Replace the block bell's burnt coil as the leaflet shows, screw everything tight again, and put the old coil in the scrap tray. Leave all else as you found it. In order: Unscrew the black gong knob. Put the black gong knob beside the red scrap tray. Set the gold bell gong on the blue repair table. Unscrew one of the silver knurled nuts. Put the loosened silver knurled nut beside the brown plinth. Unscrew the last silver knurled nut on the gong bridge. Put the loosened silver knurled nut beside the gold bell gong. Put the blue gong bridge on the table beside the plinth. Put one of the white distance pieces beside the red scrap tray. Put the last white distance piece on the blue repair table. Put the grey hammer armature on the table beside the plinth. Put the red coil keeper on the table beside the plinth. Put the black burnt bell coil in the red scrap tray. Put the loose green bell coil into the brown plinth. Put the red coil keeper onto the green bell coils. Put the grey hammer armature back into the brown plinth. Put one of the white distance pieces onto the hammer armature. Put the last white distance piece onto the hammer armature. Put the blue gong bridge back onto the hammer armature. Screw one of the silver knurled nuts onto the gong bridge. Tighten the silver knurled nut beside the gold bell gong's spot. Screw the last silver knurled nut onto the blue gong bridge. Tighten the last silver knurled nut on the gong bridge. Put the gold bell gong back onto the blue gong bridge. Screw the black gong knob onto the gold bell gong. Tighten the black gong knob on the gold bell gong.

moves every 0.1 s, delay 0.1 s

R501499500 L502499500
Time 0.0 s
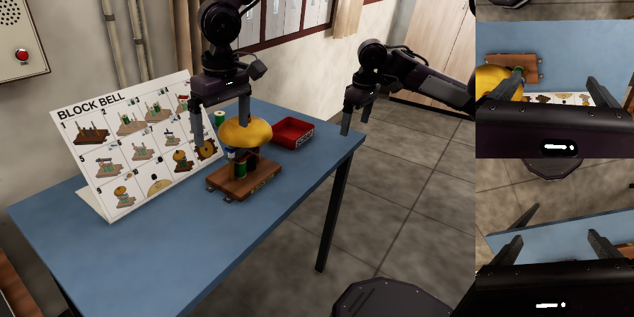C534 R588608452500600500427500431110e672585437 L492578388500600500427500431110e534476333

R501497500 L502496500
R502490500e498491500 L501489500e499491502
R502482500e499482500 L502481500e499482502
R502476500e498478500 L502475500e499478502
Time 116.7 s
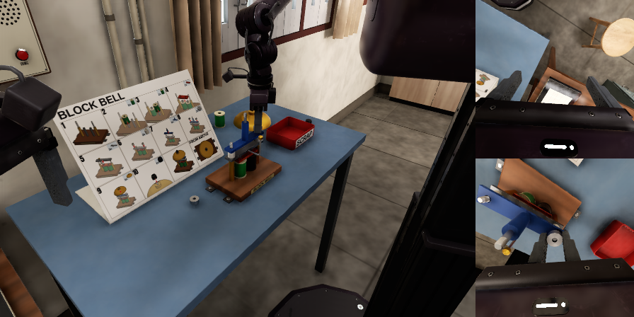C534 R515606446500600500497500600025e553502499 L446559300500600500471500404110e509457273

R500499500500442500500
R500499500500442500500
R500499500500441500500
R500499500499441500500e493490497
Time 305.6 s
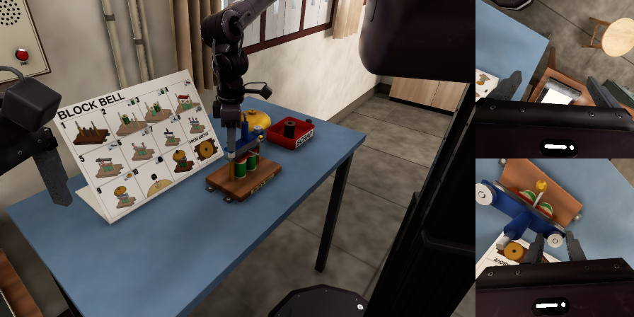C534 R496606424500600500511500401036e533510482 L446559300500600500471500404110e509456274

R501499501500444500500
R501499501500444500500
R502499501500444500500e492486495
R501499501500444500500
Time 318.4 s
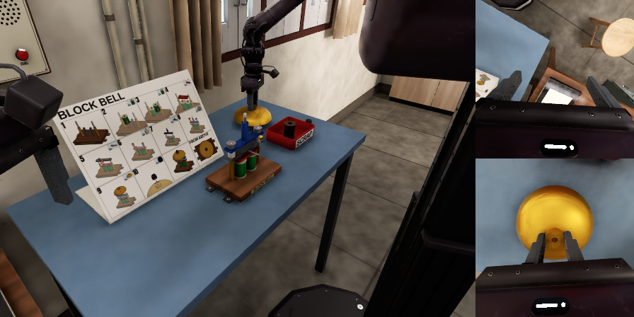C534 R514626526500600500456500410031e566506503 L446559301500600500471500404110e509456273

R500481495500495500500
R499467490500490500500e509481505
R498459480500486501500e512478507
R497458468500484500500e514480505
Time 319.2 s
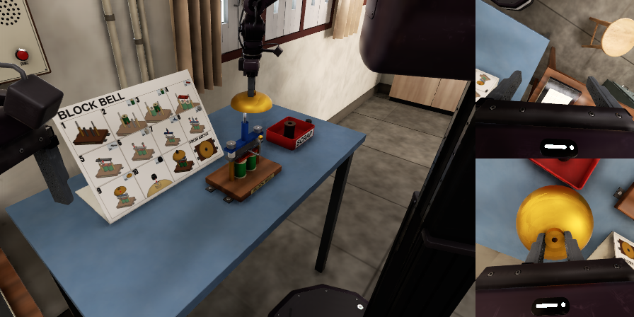C534 R512602505500600501491501400031e576495506 L446559300500600500471500404110e509456273

R498471454499485500500
R497472454500484500500
R496473452500484500500e483492498
R495473451499485500500e479491497 Le497502502
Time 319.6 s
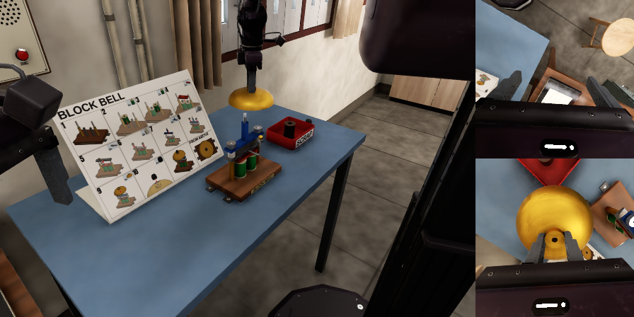C534 R510590485500600501515501401031e576492507 L446559301500600500471500404110e509456274

R495474451499485500500e475492494
R496474451500485500500e473491494 Le498500502
R497474451500485500500e469482491
R498475452500484500500e466473487
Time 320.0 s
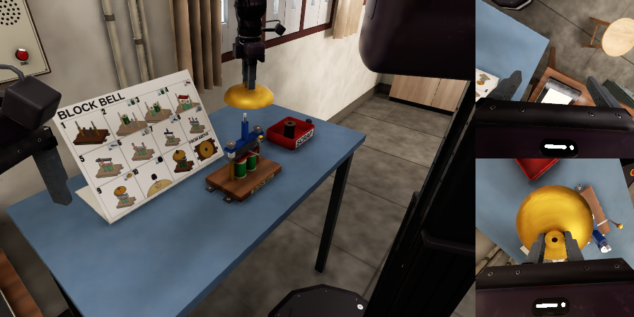C534 R508579464500600500537500407031e566488505 L446559300500600500471500404110e509456273

R497475452500484500500e463470482
R496477453500483500500e463473479
R496490458499482500500e466484479
R497505466499482500500e470496481
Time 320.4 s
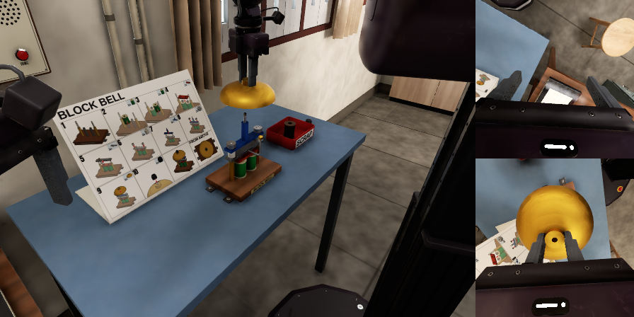C534 R506570443500600500560500420031e551476498 L446559300500600500471500404110e509456273

R499519479500484500500e476507486
R500527491500487500500e483514491
R501527498e491519498
R501521501e495517500
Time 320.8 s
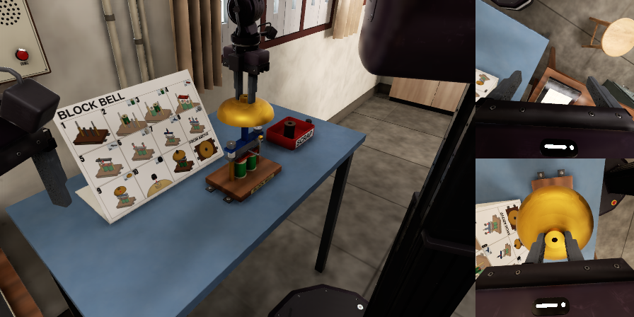C534 R505580434501600500576500435031e541478491 L446559300500600500471500404110e509457273

R502511501500500501500e497508499
R502502500
hold
hold
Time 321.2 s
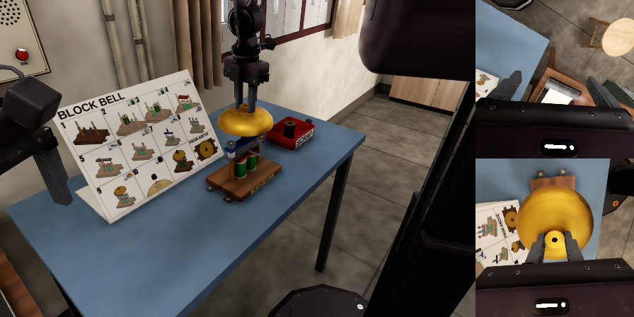C534 R505585434500600500576500435031e539483491 L446559300500600500471500404110e509456273

hold
hold
R502498502
R502498502
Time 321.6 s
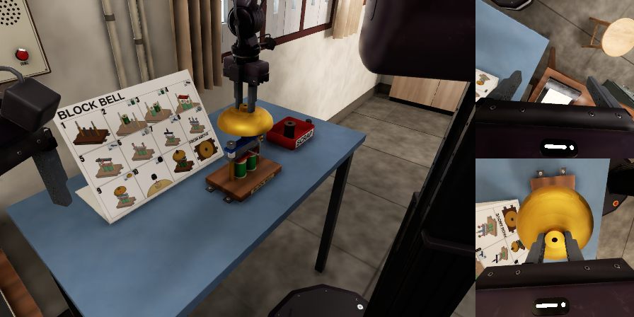C534 R505585434500600500576500435031e539483491 L446559300500600500471500404110e509456273

hold
hold
R501500500
R501502500
R501503500
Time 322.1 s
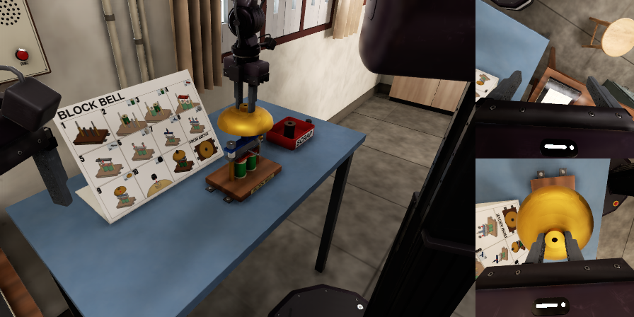C534 R505585435500600500576500435031e539483491 L446559300500600500471500404110e509456273

R501503500
R502503500
R502502500
R501500500
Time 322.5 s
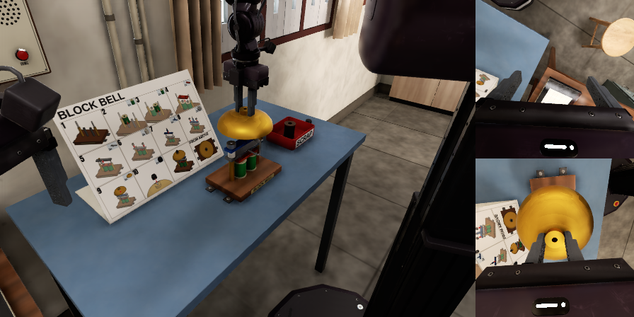C534 R505587434500600500576500435031e539484491 L446559300500600500471500404110e509456273

R501499500
hold
hold
R502504501
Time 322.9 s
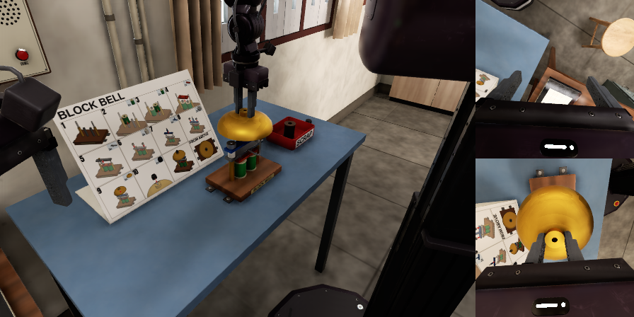C534 R505588434500600500576500435031e538485491 L446559300500600500471500404110e509456273

R502510501
R502510501
R501508501500500500515
R501504501
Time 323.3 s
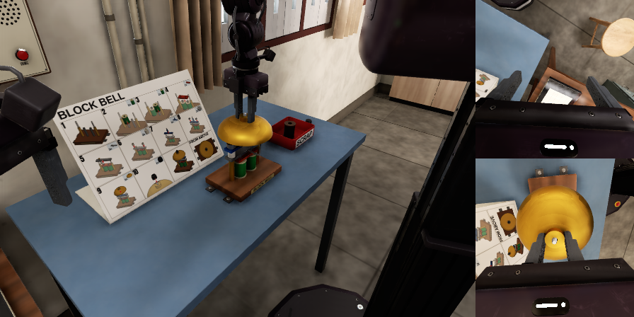C534 R505592434500600500576500435031e538487490 L446559300500600500471500404110e509456273

hold
hold
R502500501
hold
